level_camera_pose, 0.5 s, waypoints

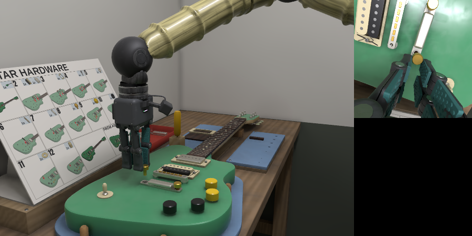R -94 281 733, 0 100 0, -43 0 -90, 16. Base. Camera 379, 0 24 97, 100 0 0
R476570433500600500457500410016 B500500500

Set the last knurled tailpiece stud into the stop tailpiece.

R476573433500600500457500410011
